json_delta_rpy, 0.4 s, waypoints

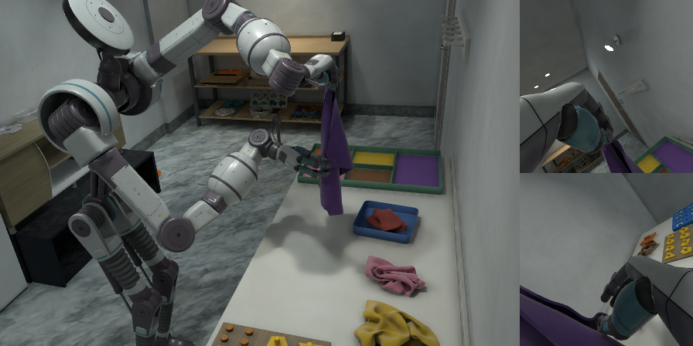R 797 -15 315, 96 14 -26, 15 -99 0, 27, tips 22 34 154, 30 81 154, 6 82 155. L 813 46 569, 26 61 -75, -28 -70 -66, 0, tips 24 -57 151, 30 -67 153, 6 -64 155. Base. Camera 917 -1452 1024, -21 87 -45, 98 20 -7

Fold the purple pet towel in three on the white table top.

{"right": {"position": {"x": 11.0, "y": 6.3, "z": 6.0}, "rotation": {"roll": 0.0, "pitch": -0.4, "yaw": 8.8}, "grip": 0.23, "thumb": {"thumb_x": -0.1, "thumb_y": 0.1, "thumb_z": 0.0}, "index": {"index_x": 0.1, "index_y": 0.8, "index_z": 0.0}, "middle": {"middle_x": 0.0, "middle_y": 1.5, "middle_z": 0.1}}, "left": {"position": {"x": -0.1, "y": 0.7, "z": 0.5}, "thumb": {"thumb_x": 1.3, "thumb_y": -23.9, "thumb_z": -11.5}, "index": {"index_x": -0.2, "index_y": 13.4, "index_z": -6.2}, "middle": {"middle_x": 0.7, "middle_y": 11.6, "middle_z": -6.2}}}
